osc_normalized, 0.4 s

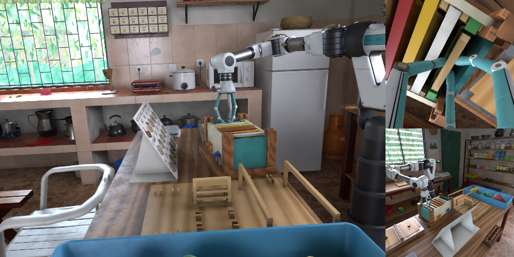R 357 -512 153, 1 7 -100, -23 -97 -7, 17, tips 0 -13 201, 14 8 200, -13 9 200. Base. Camera 1018 672 496, -36 -90 -26, -92 38 -4

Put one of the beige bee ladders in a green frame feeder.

[0.000, 0.000, 0.030, 0.000, 0.000, 0.000, 0.78, 0.000, -0.135, 0.043, 0.046, 0.090, 0.027, -0.057, 0.093, 0.029, 0.000, 0.000, 0.000]
